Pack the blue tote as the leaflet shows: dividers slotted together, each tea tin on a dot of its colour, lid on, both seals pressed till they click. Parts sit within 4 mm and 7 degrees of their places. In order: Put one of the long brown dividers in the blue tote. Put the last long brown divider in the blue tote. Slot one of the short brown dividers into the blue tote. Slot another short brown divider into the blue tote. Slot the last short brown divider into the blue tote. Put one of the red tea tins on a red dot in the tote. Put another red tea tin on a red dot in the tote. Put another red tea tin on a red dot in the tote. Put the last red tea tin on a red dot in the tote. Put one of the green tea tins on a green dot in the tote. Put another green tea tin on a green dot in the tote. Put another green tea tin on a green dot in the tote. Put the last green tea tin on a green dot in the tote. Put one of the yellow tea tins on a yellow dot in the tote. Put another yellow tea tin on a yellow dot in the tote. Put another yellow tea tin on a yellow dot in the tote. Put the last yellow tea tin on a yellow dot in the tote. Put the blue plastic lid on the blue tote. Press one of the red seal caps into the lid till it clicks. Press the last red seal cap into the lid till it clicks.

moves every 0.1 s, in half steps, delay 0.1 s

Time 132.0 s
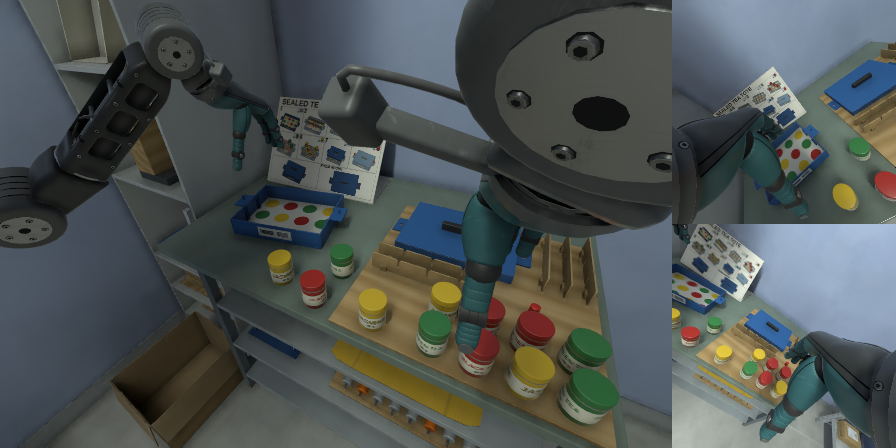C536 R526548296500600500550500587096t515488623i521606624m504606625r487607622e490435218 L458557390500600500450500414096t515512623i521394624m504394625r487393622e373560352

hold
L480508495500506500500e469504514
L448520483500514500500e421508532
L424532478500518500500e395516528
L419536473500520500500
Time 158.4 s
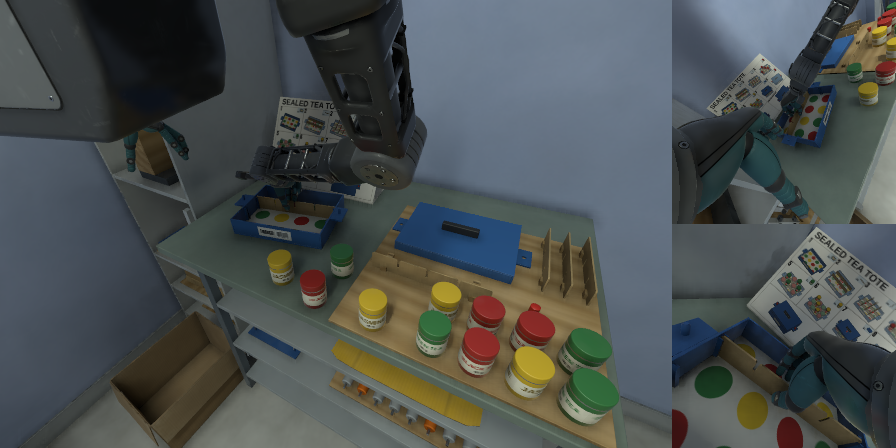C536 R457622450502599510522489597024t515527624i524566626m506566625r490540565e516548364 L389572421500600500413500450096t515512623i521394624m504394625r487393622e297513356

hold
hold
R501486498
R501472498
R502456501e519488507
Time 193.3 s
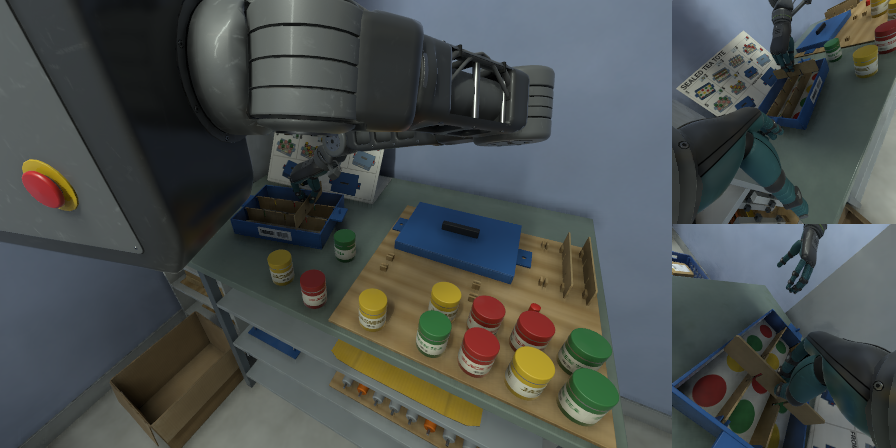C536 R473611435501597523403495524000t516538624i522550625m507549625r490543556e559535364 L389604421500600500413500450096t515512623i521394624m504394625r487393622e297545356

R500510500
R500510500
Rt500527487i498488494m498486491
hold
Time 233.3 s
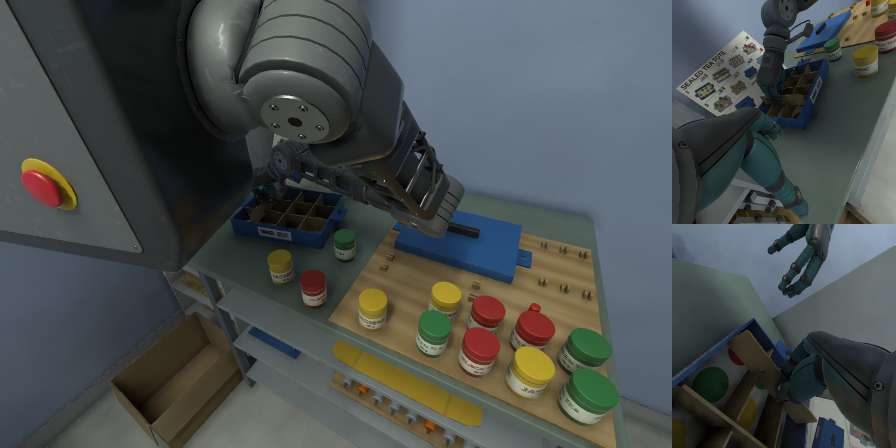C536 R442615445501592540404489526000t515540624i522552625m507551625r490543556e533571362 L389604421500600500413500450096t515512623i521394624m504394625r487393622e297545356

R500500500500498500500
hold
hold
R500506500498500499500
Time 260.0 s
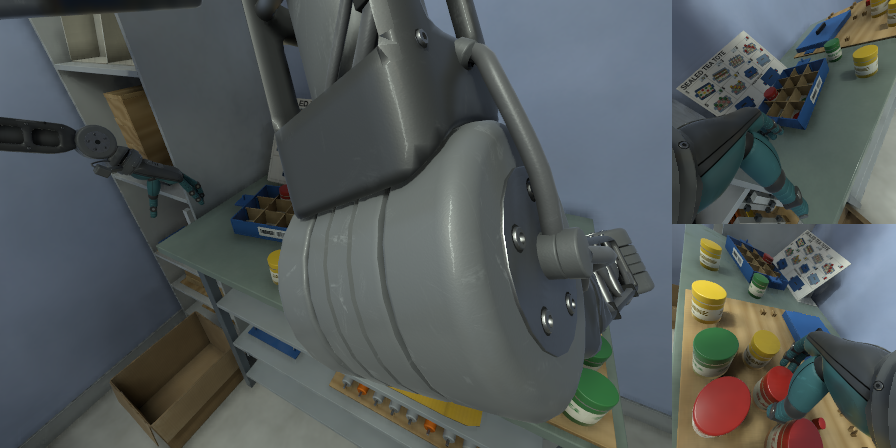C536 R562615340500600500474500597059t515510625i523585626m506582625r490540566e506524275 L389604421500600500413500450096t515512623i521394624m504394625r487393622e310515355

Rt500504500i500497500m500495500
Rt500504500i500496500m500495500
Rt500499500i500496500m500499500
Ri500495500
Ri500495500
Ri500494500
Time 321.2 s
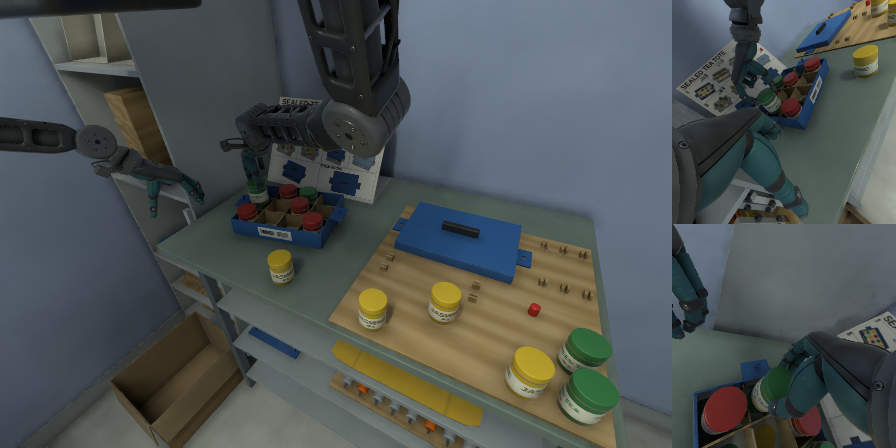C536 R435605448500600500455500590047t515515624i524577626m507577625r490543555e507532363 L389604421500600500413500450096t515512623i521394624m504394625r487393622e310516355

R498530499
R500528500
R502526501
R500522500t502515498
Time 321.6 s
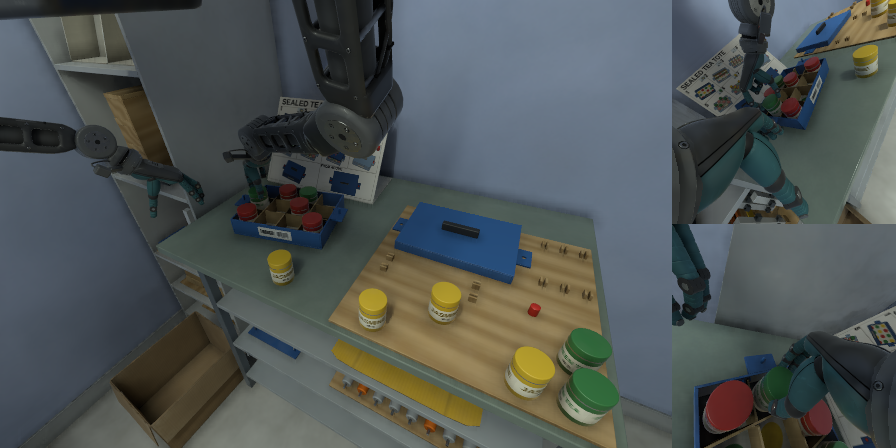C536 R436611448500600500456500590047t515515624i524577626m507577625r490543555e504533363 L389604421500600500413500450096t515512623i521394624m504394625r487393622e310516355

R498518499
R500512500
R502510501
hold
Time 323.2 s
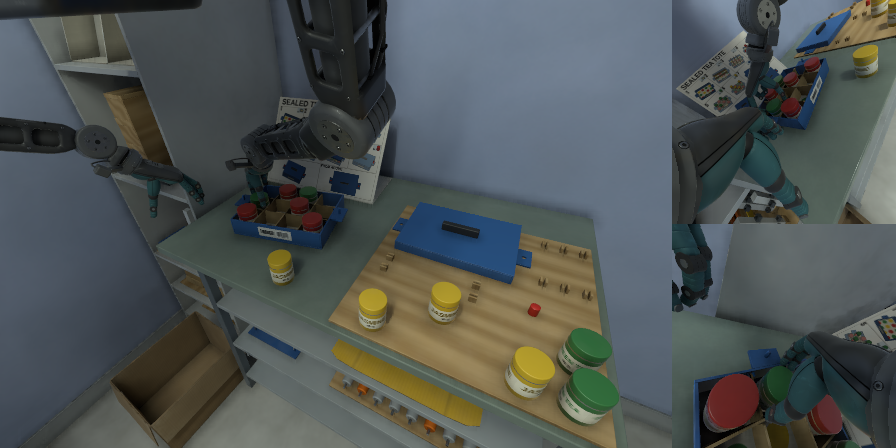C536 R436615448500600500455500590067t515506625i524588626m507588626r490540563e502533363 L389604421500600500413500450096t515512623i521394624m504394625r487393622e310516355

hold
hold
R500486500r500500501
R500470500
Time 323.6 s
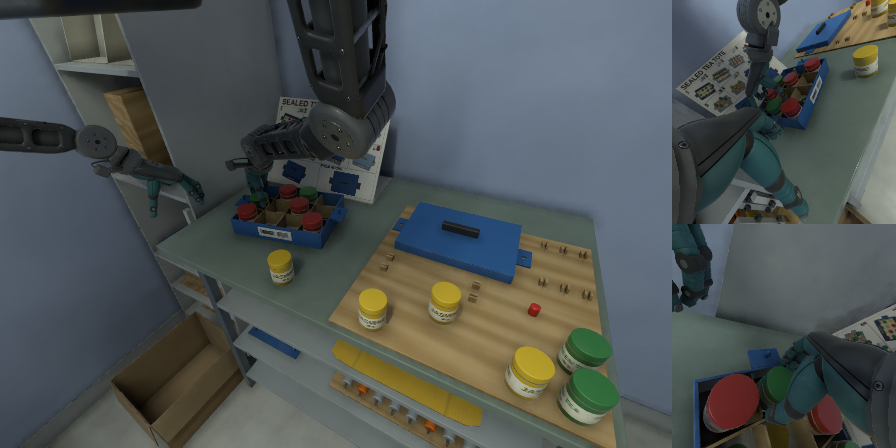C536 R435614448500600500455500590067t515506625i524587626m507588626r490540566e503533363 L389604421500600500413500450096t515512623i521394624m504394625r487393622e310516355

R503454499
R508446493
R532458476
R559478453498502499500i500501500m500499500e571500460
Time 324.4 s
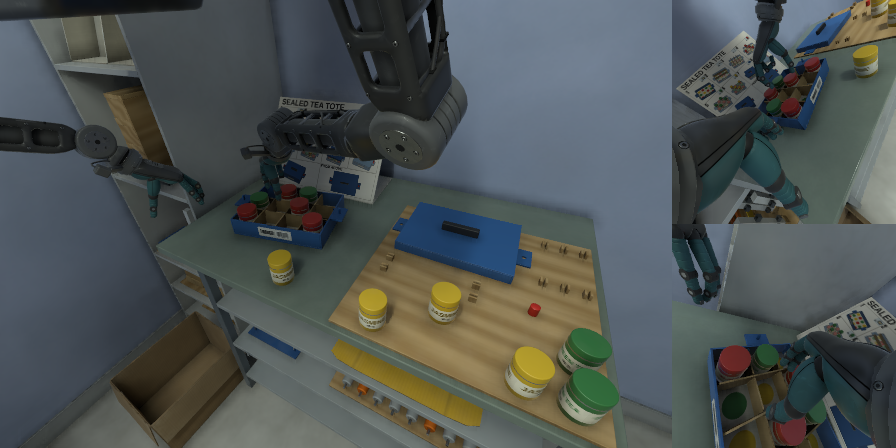C536 R455603433500600500458500591064t516508625i524587625m507586626r490540565e527532348 L389604421500600500413500450096t515512623i521394624m504394625r487393622e310516355

R579502434500502500500
R581502435500504500500e568468440
R581502435
R579500436500502500500m500501500
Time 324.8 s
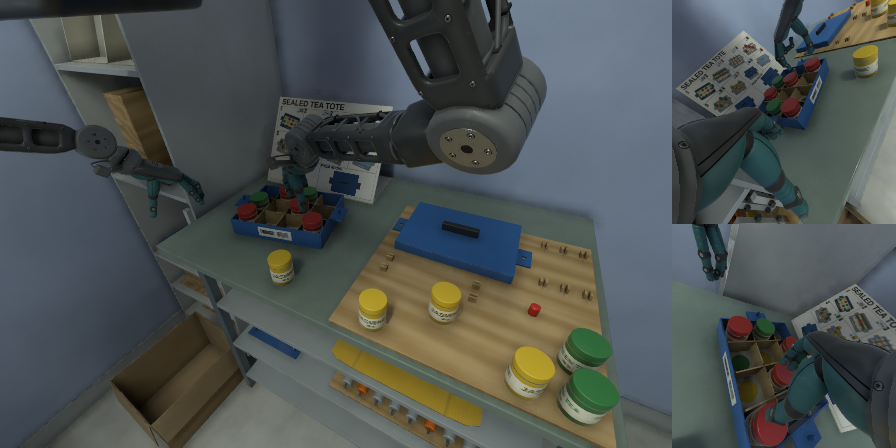C536 R472603419501600500460500591067t515506625i524588626m507588626r490540566e541526334 L389604421500600500413500450096t515512623i521394624m504394625r487393622e310515355

R579502436499502502500
R579502436497504501500
R580502437498504499500
R579502436
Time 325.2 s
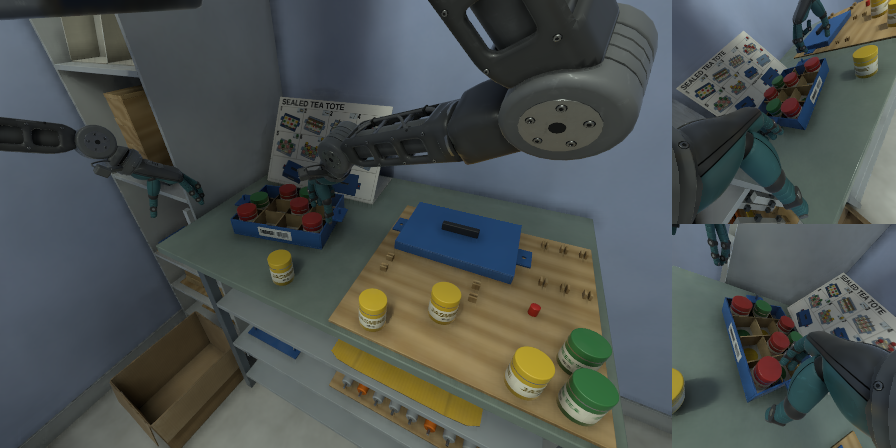C536 R489603405500600500462501592068t515506625i524588626m507588625r490540566e552515321 L389604421500600500413500450096t515512623i521394624m504394625r487393622e310515355

R579500436500502500500
R579500434500504500500
R579500434500504500500
R582502434t500499500
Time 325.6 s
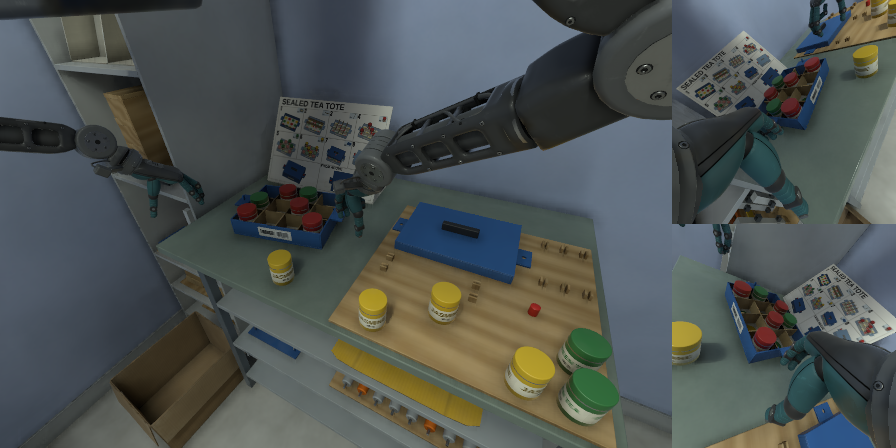C536 R506603391500600500464500593068t515506625i524588626m507588625r490540566e560502311 L389604421500600500413500450096t515512623i521394624m504394625r487393622e310515355

R581502435500502500500
R579502436500504500500
R579500436
R578500438500504500500i500501500m500501500
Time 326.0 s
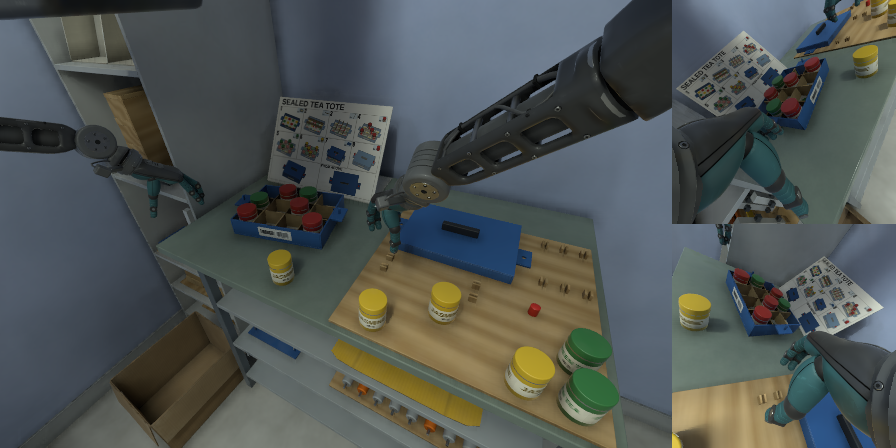C536 R524603378500600500466500594069t515505625i524588626m507588625r490540566e564489303 L389604421500600500413500450096t515512623i521394624m504394625r487393622e310515355

R567500446e504458473
R554500453
R552500459498502499500
R555502452
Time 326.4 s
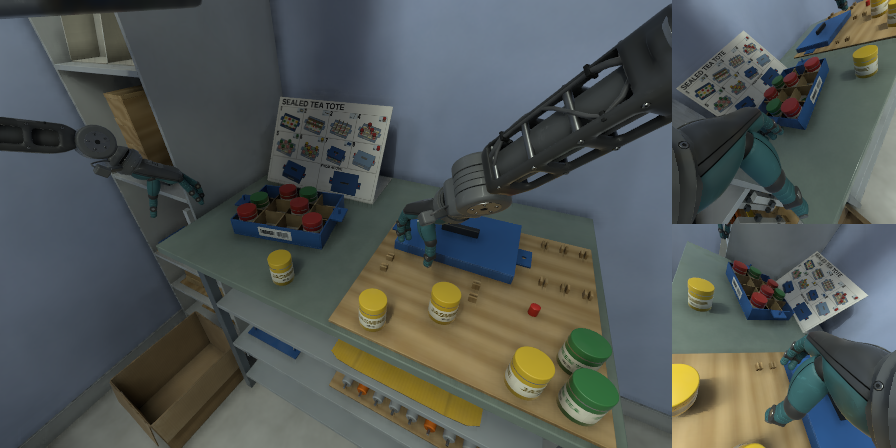C536 R537603367500600500467500594070t515505625i524589626m507589625r490540566e564482296 L389604421500600500413500450096t515512623i521394624m504394625r487393622e310515355

R566500448500502500500t500499500
R562498451500504500500
R548498461
R537500474
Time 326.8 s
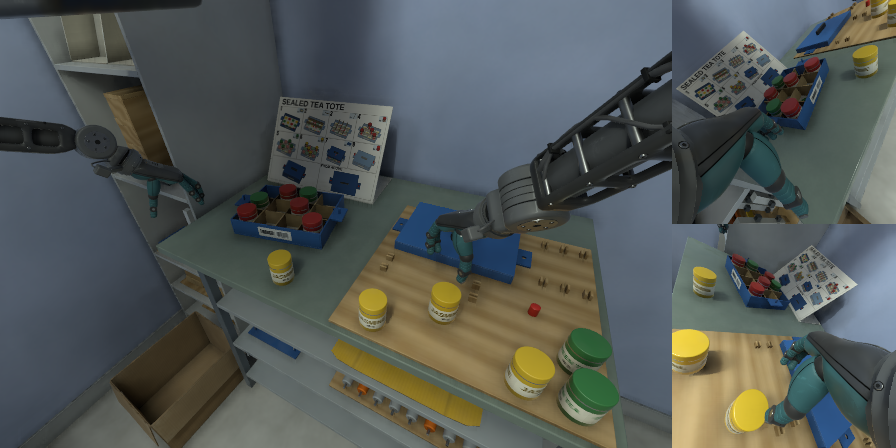C536 R549603357500600499469500595070t515504625i524589626m507589625r490540566e560480286 L389604421500600500413500450096t515512623i521394624m504394625r487393622e310515355

R533500478e472512462
R535500475e458526446
R547502459500502500500e449530441
R568502444500504500500i500501500m500501500
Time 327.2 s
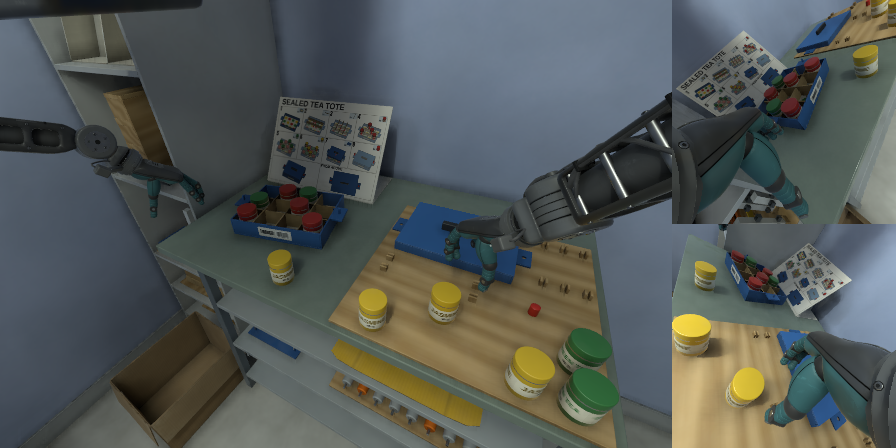C536 R557603351500600500469500595070t515504625i524589626m507589625r490540566e552484276 L389604421500600500413500450096t515512623i521394624m504394625r487393622e310516355

R579502434e458520463
R583502436501504498500
R581502435
R581502435500502500500
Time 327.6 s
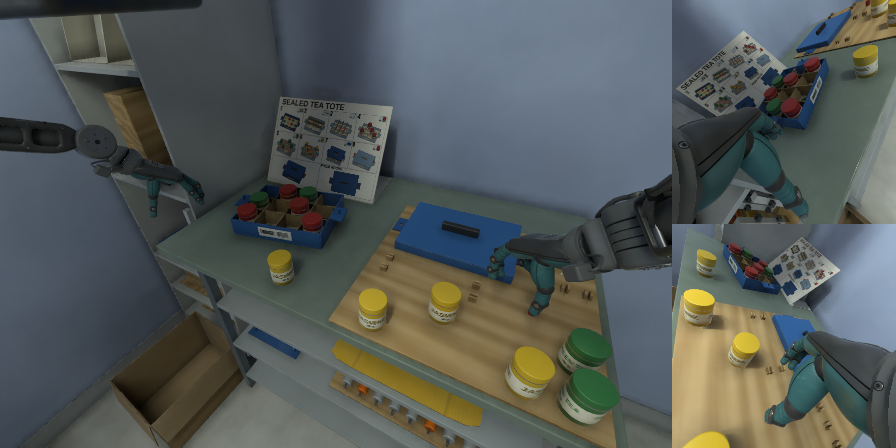C536 R575603337500600500472500596071t515504625i524590626m507590625r490540566e545489271 L389604421500600500413500450096t515512623i521394624m504394625r487393622e310516355

R579500439498502499500
R573500443498504499500t500499500
R562504451
R549510460500502500500
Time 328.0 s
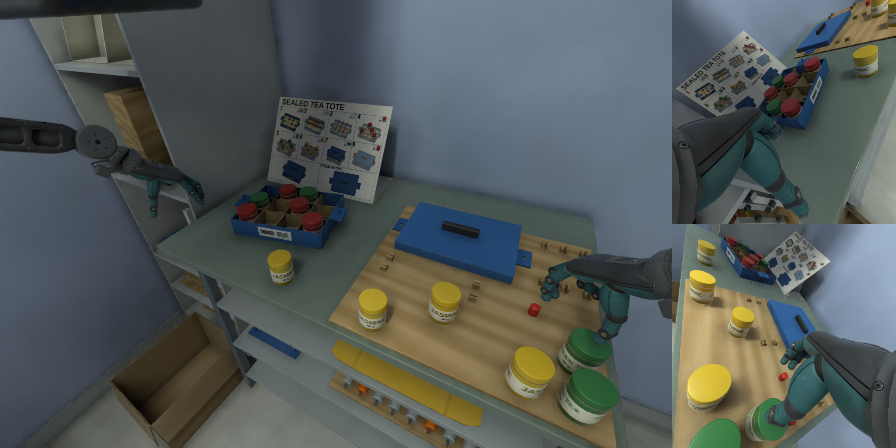C536 R590604324500600500474500596072t515504625i524590626m507590625r490540566e545492273 L389604421500600500413500450096t515512623i521394624m504394625r487393622e310516355

R531518478
R513524491
R504518497
hold
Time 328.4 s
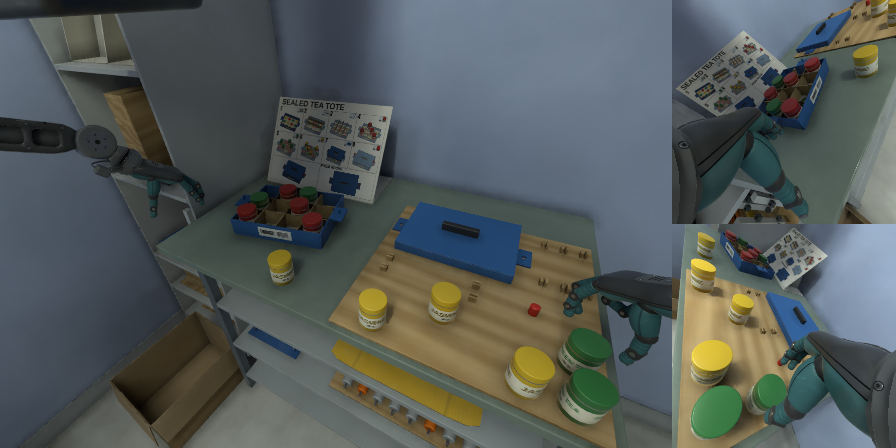C536 R594608321500600500474500597072t515503625i524590626m507590625r490540566e546497276 L389604421500600500413500450096t515512623i521394624m504394625r487393622e310516355

hold
R500500500
hold
R500508500t500503500i500498500m500498500r500500499
R500518500t500501500i500499500m500499500r500501500
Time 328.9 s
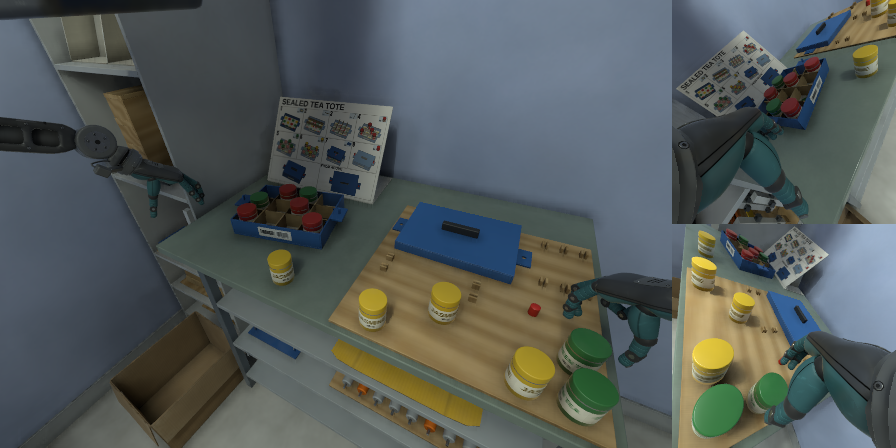C536 R594608321500600500474500597072t515503625i524590626m507590625r490540566e546497277 L389604421500600500413500450096t515512623i521394624m504394625r487393622e310516355

R500524500t500502500i500499500m500498500r500501500
R499524502i500499500r500500501
R502520501t500502500m500498500r500499500
R500516500t500508500i500496500m500496499r500500498
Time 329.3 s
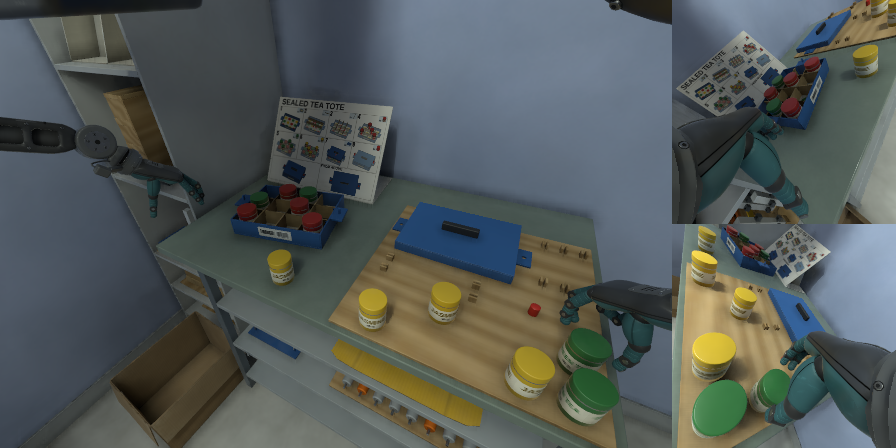C536 R594613321500600500474500597068t515505625i524588626m507588625r490541566e545502280 L389604421500600500413500450096t515512623i521394624m504394625r487393622e310516355

R500510500t500501500i500499500m500499500r500500499
Rt500498500m500501500r500500501
Rr500500501
Rt500502500i500497500m500496500
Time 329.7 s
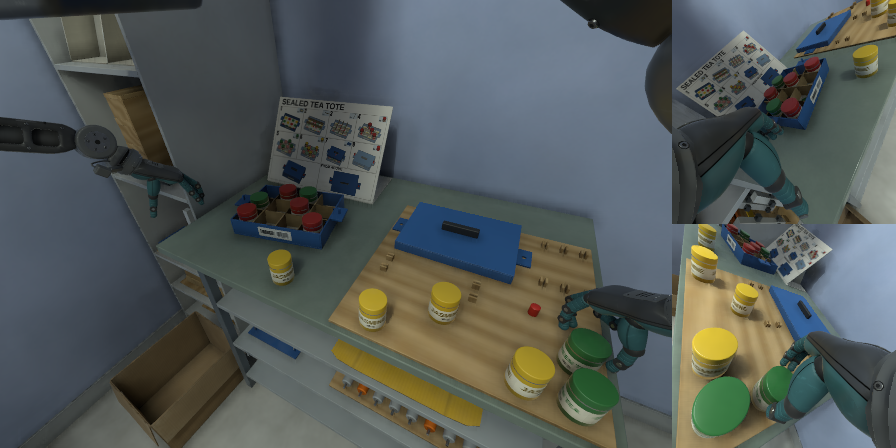C536 R594614321500600500474500597066t515506625i524587626m507587625r490540566e545503281 L389604421500600500413500450096t515512623i521394624m504394625r487393622e310516355

Ri500495500
Rm500495500
Rt500503500i500495500m500495500
Ri500495500m500495500
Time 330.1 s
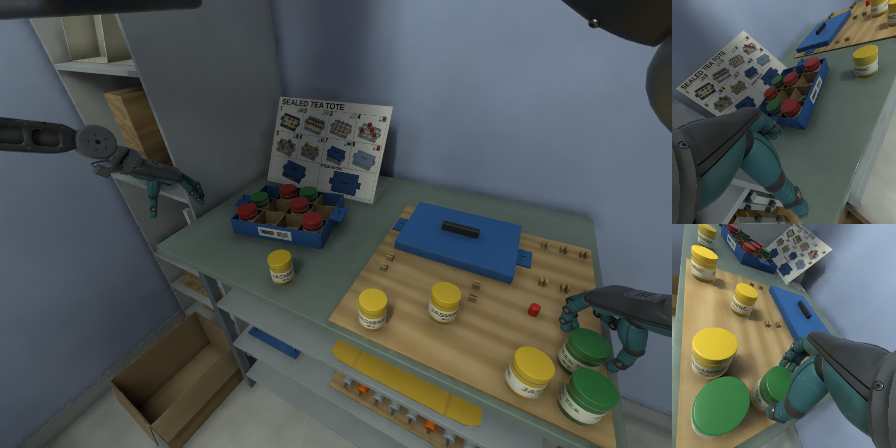C536 R594614321500600500474500597057t516510625i524582626m507582625r490540566e545503280 L389604421500600500413500450096t515512623i521394624m504394625r487393622e310516355

Rt499503500i500495500m500495500
Rt499503500i500495500m500495500
Rt500504500i500495500m500495500
Rt500499500i500499500m500499500
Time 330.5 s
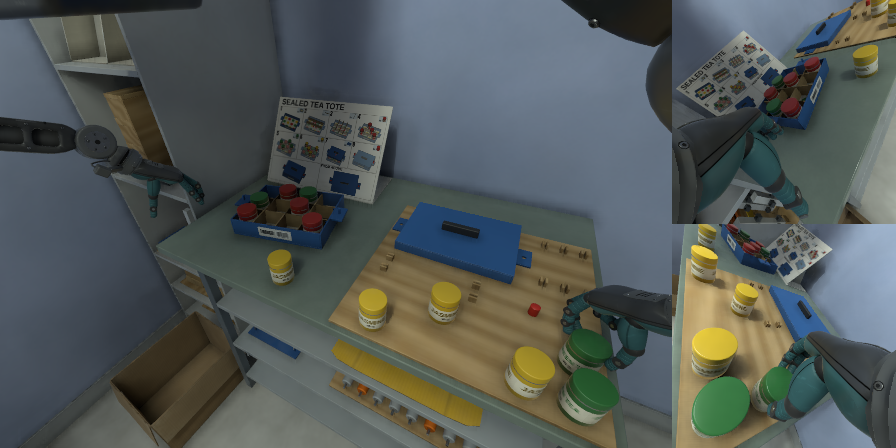C536 R594614321500600500474500597051t515511625i524577626m507577625r490540566e545503280 L389604421500600500413500450096t515512623i521394624m504394625r487393622e310516355

Rt501505499i500498499m500498499
Rt501512499i499496499m500496499r500500497
Rt501516498i499493499m500494498
Rr500500497
Rt501515498i499491499m500492498r500500497
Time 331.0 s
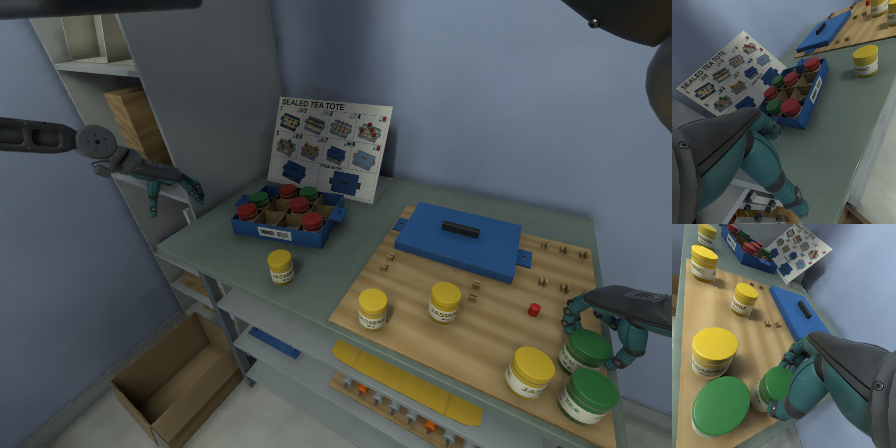C536 R594614321500600500474500597048t515513625i524577625m507576625r490541564e545503280 L389604421500600500413500450096t515512623i521394624m504394625r487393622e310516355

R500488500
R500474500r500500497
R501458498t500515498r500500497
R503444499
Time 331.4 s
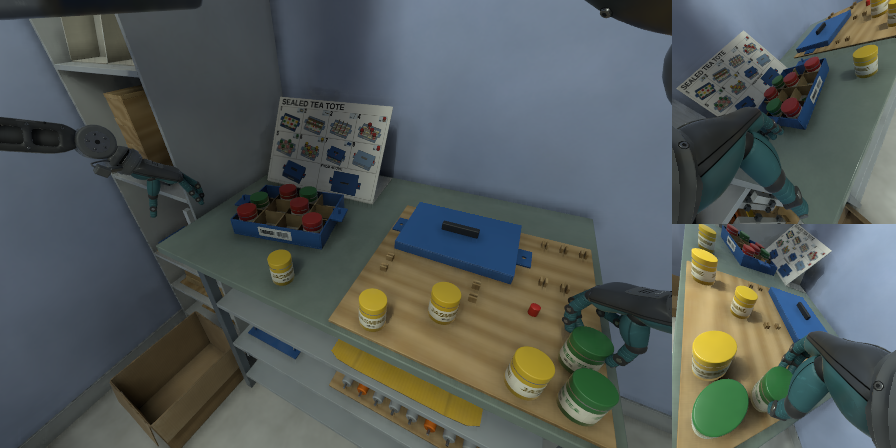C536 R594611321500600500474500597048t515513624i524576625m507575625r490541560e546498277 L389604421500600500413500450096t515512623i521394624m504394625r487393622e310516355

R500428500r500501497e496446462
R496420504e484452456
R478440522e475472461
R456468543500498500500t501515498r500501499e472496471
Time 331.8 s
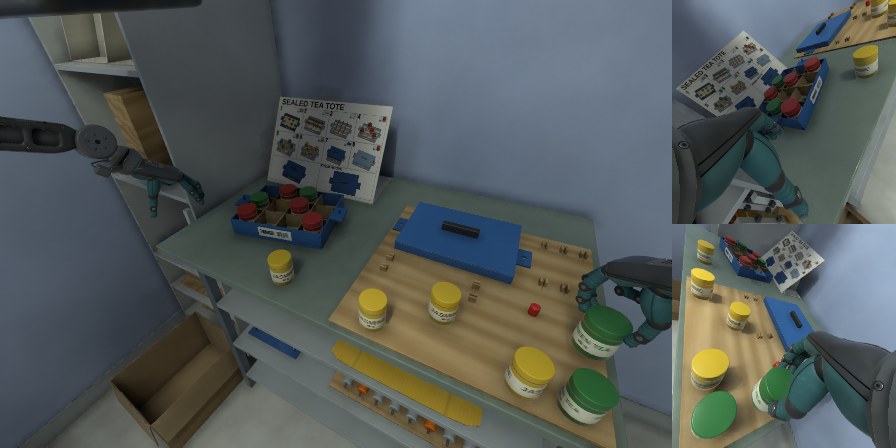C536 R594596322500600499474501597048t515513624i524576625m507575625r490541557e543489269 L389604421500600500413500450096t515512623i521394624m504394625r487393622e310516355

R442488558e468516480
R437498565502496501500e462530486
R435500564502496501500e460540491
R435498564e459546493
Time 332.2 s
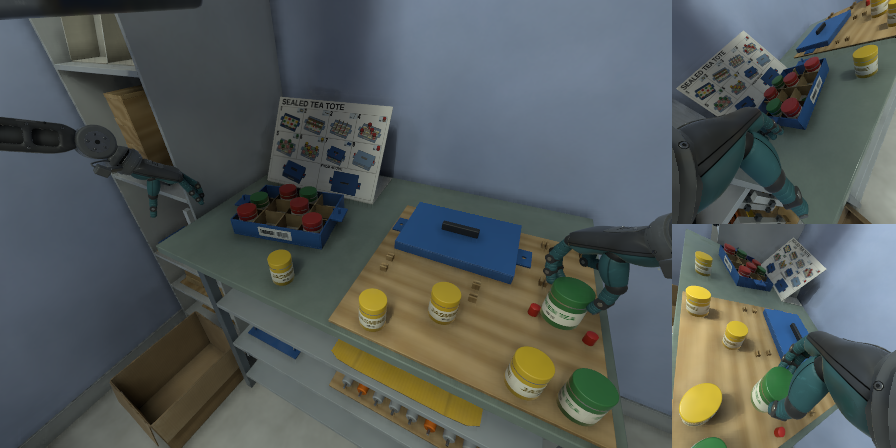C536 R581593335500600500472500596048t515513624i524576625m507575625r490542556e535494265 L389604421500600500413500450096t515512623i521394624m504394625r487393622e310515355

R438498563500496500500e456552498
R438500563e453558506
R437500565502496501500e459552511
R435502564
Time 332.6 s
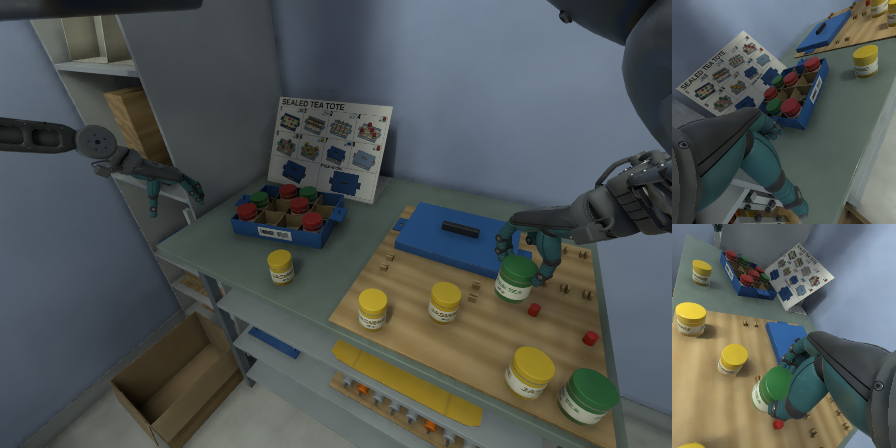C536 R568593348500600500470500595048t515513624i524576625m507575625r490542556e526505266 L389604421500600500413500450096t515512623i521394624m504394625r487393622e310516355

R438500563500496500500e496518512
R438498561
R438498563500496500500
R436500562
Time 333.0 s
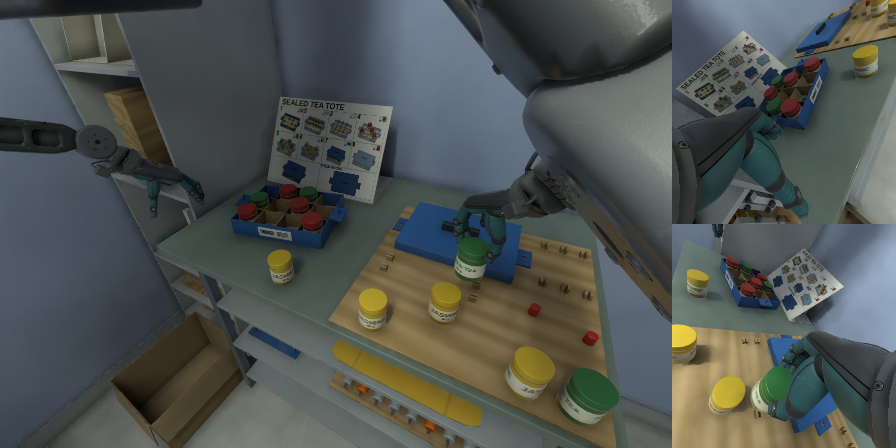C536 R554593362501600500467500595048t515513624i524576625m507575625r490542556e526508269 L389604421500600500413500450096t515512623i521394624m504394625r487393622e310516355

R438500563502496501500
R438500563
R438498563500496500500
R435498564
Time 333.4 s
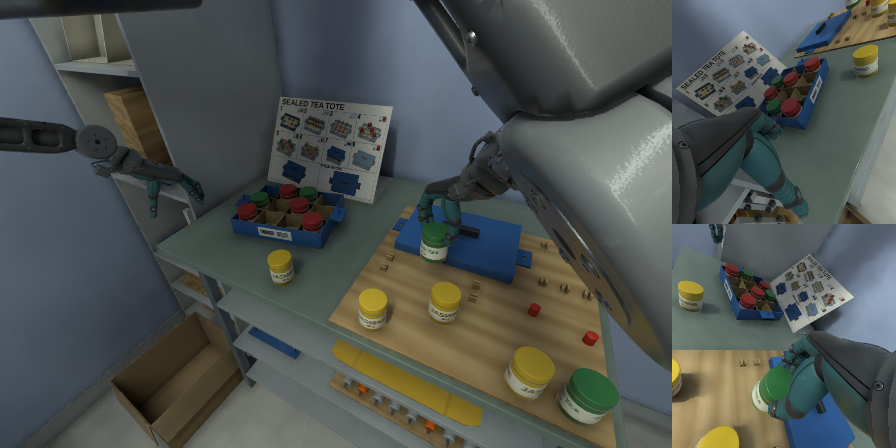C536 R541593375500600500465500594048t515513624i524576625m507575625r490542556e527514274 L389604421500600500413500450096t515512623i521394624m504394625r487393622e310516355

R435500564500498500500
R435500564502496501500
R438500563
R438498563499496502500
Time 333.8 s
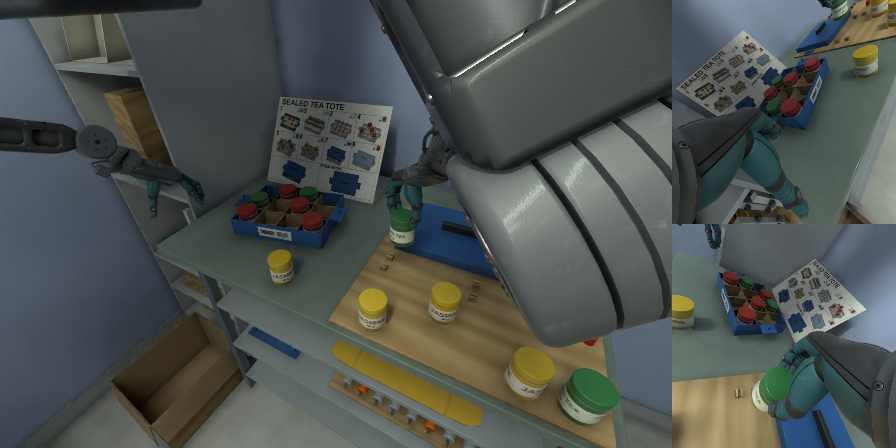C536 R527594389500600500463500593048t515513624i524576625m507575625r490542556e523523283 L389604421500600500413500450096t515512623i521394624m504394625r487393622e310516355

R436498562e484540550
R438498563500496500500
R438500561
R438500563
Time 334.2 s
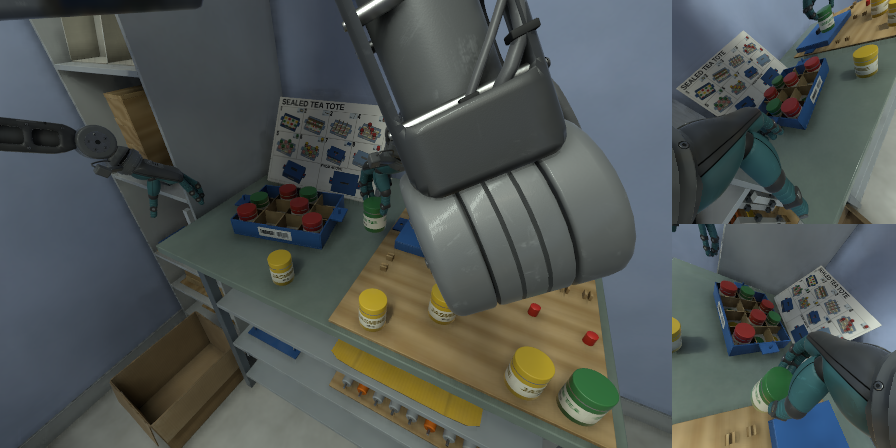C536 R513593402500600499460501592048t515513624i524576625m507575625r490542556e519532294 L389604421500600500413500450096t515512623i521394624m504394625r487393622e310516355

R438500563500496500500
R438500563e474528561
R438500563502496501500
R435498564502496501500
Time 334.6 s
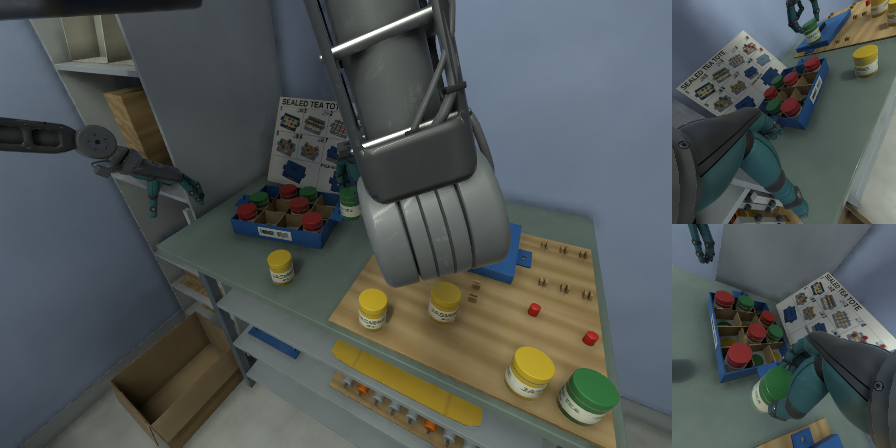C536 R500594416500600499458501591048t515513624i524576625m507575625r490542556e512538307 L389604421500600500413500450096t515512623i521394624m504394625r487393622e310516355

R436498562
R438498561500498500500
R447506552500498500500e488508556
R461516539500498500500
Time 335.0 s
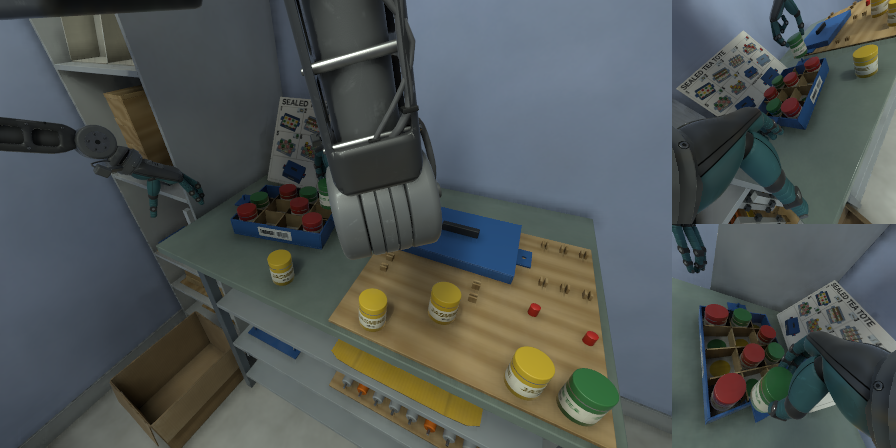C536 R486594429500600500456500590048t515513624i524576625m507575625r490542556e506542320 L389604421500600500413500450096t515512623i521394624m504394625r487393622e310516355

R480524522
R492526507
R498516499
R501506498
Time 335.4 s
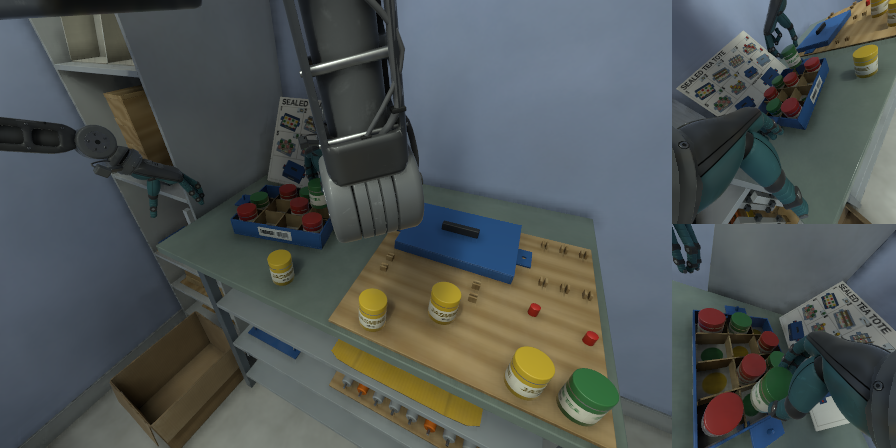C536 R482599433500600499456501590048t515513624i524576625m507575625r490542556e505542323 L389604421500600500413500450096t515512623i521394624m504394625r487393622e310516355

hold
Rt502515499r500501500
R502500501
R502506501
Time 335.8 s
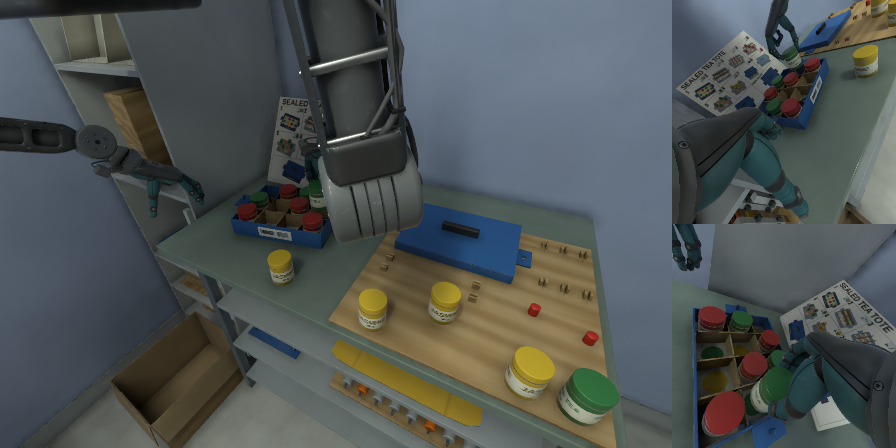C536 R482599433500600500456500590048t515513625i524576625m507575625r490543556e505542323 L389604421500600500413500450096t515512623i521394624m504394625r487393622e310516355

R504514502501500503500
R504518502
R505518503500500504500
R503522504
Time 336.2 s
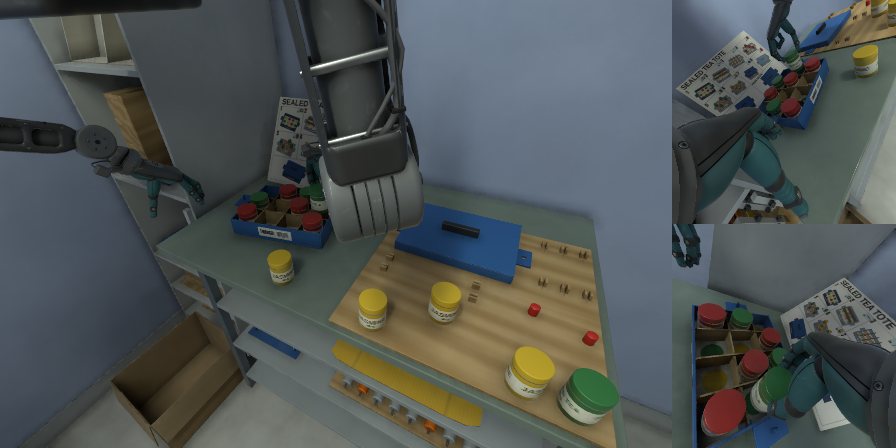C536 R483602433499600500456499590048t515513625i524576625m507575625r490543556e505542324 L389604421500600500413500450096t515512623i521394624m504394625r487393622e310516355

R501528503
R498530499e504500506
R498530499
R502530501
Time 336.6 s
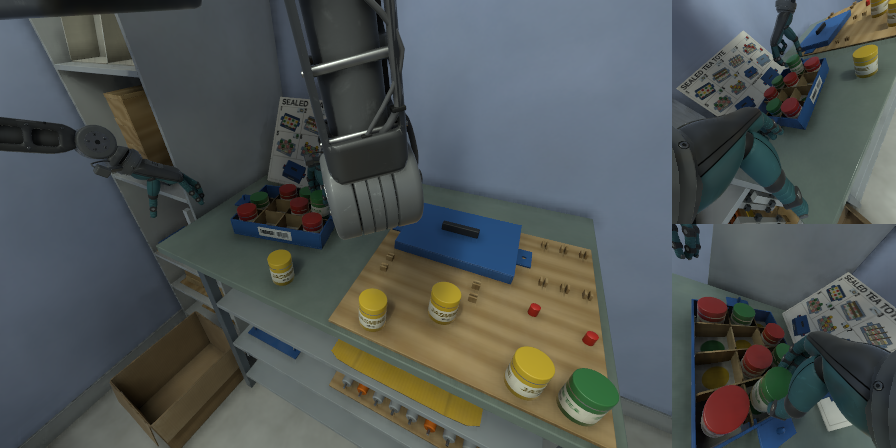C536 R483609433498600500456499590048t515513625i524576625m507575625r490543556e505542325 L389604421500600500413500450096t515512623i521394624m504394625r487393622e310516355

R499526502
R500522500
R501518498
R500514500
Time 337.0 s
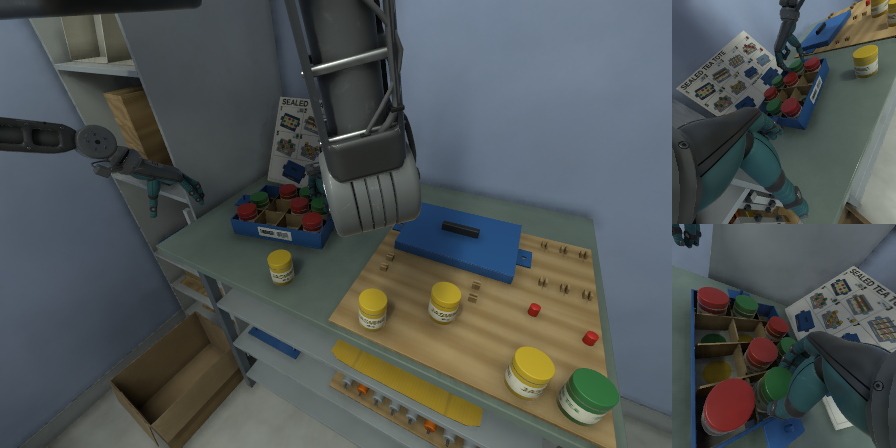C536 R483614433497600500456499590048t515513625i524576625m507575625r490543556e505542327 L389604421500600500413500450096t515512623i521394624m504394625r487393622e310516355

R500510500
R500506500t500516498m499493499
hold
hold
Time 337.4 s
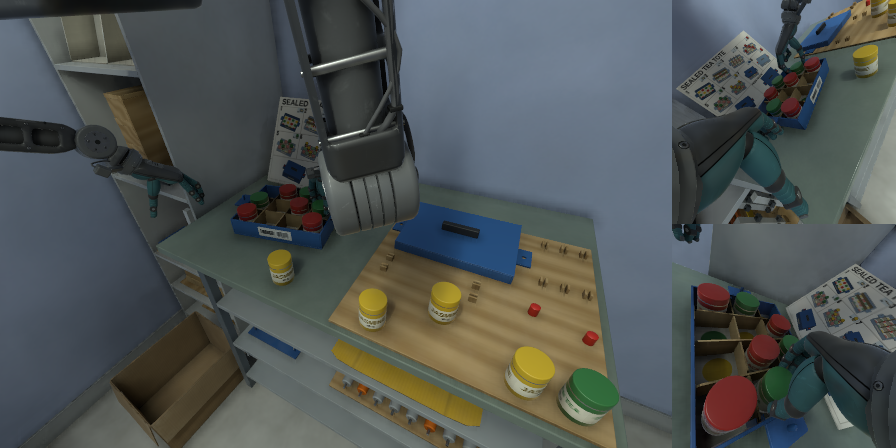C536 R483615434497600500456499590047t515513625i524576625m506575625r490543556e505542327 L389604421500600500413500450096t515512623i521394624m504394625r487393622e310516355

Rt500509499i500495499m500496499
Rt500501500i500499500m500499500
Rt500498500i500502500m500502500
Rt500496500i500504500m500504500
Rt500493500i500509500m500510500r500499502
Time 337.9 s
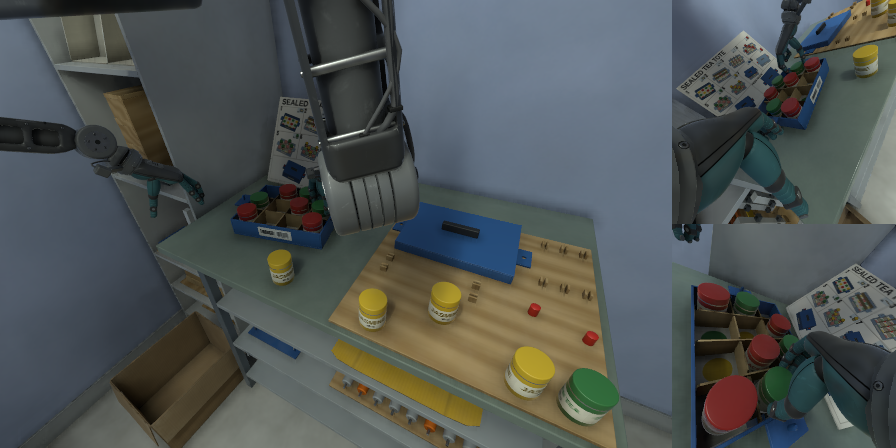C536 R483615433497600500456499590052t515511625i524578625m506577626r490543556e505542327 L389604421500600500413500450096t515512623i521394624m504394625r487393622e310516355

Rt500493500i500510500m501511500r500499505
Rt500497500i500507500r500497506
Rm500503500r500498507
hold
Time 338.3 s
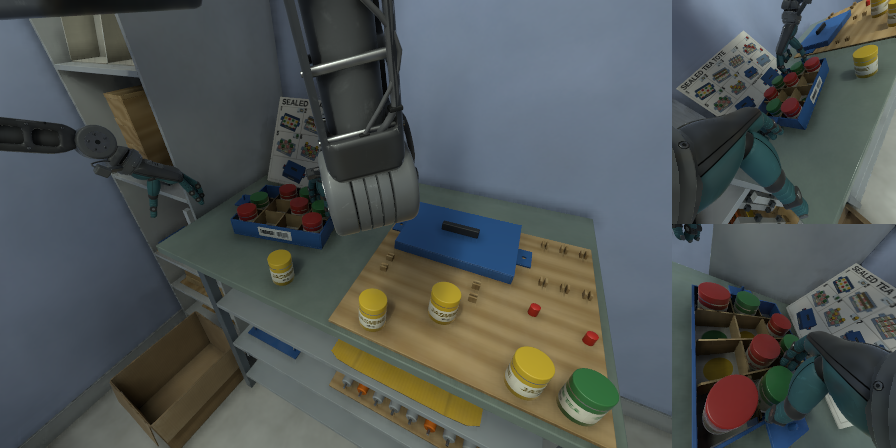C536 R483615433497600500456499590067t515505625i524588625m507587626r490540562e505542327 L389604421500600500413500450096t515512623i521394624m504394625r487393622e310516355

Rr500500503
Rr500500502
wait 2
R500486500
R500470500
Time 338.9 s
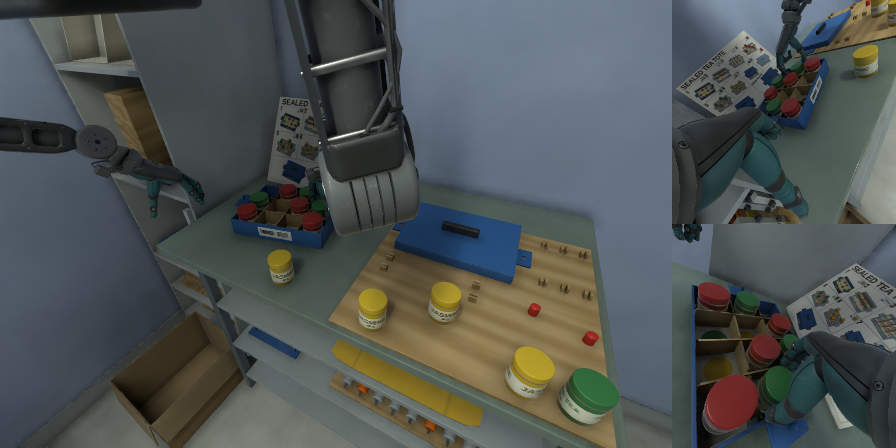C536 R483615433497600500456499590067t515506625i524588625m506587626r490540566e505542327 L389604421500600500413500450096t515512623i521394624m504394625r487393622e310516355

R502456501
R500444500
R500434500e512498490
R500430500
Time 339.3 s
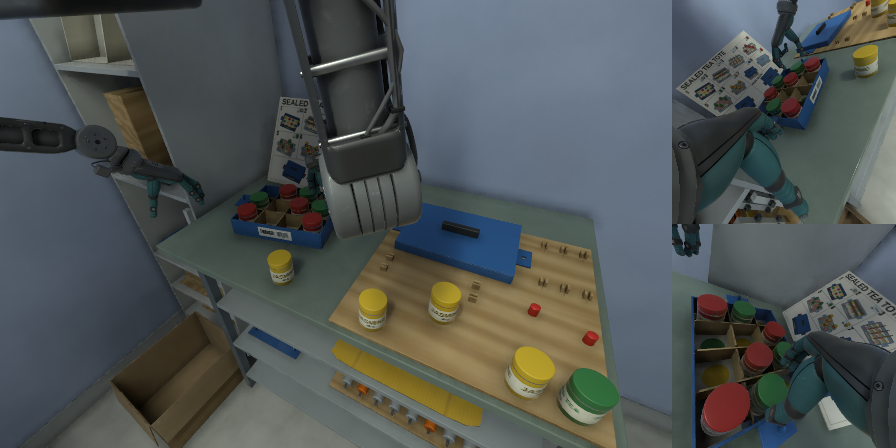C536 R483605433497600500456499590067t515506625i524588625m506587626r490540566e506542324 L389604421500600500413500450096t515512623i521394624m504394625r487393622e310516355

R500438500
R497450501
R500472500
hold
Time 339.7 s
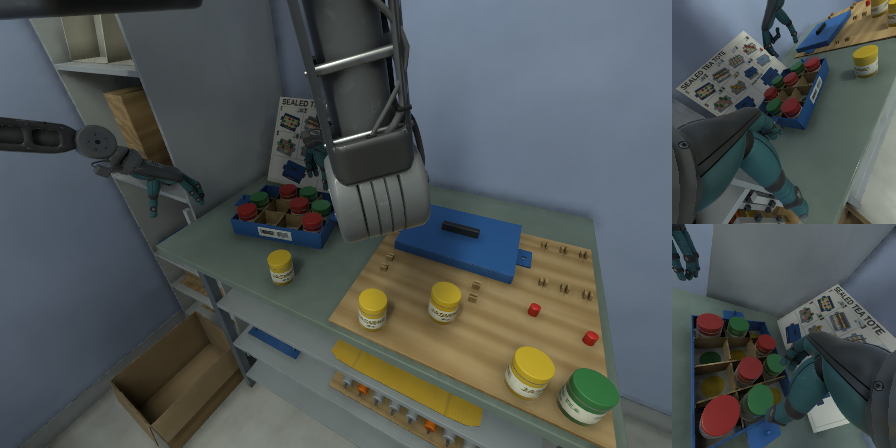C536 R483593433497600500456499590067t515506625i524588625m506587626r490540566e507542323 L389604421500600500413500450096t515512623i521394624m504394625r487393622e310516355

hold
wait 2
R497500501500498500500
R496498500501498503500
R494496499504496504500
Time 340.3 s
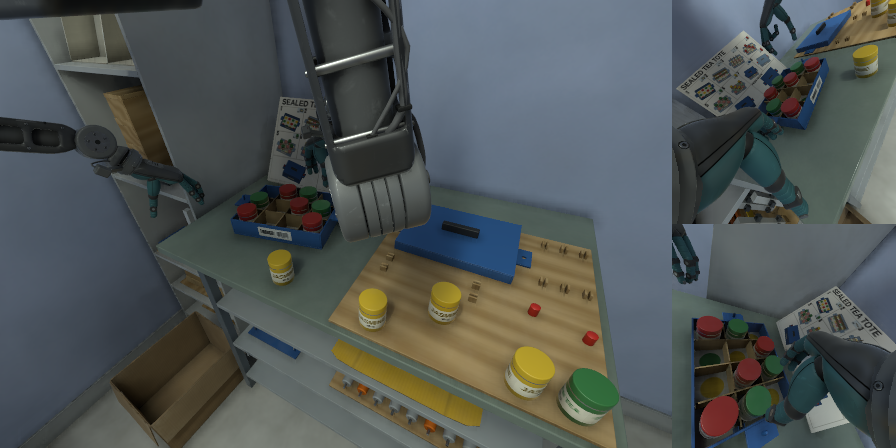C536 R483592433497600500455499589067t515506625i524588625m506587626r490540566e507542324 L389604421500600500413500450096t515512623i521394624m504394625r487393622e310516355

R493496496506494505500
R490494497507494508500
R488492496510492512500e497500487
R488488496512492512500
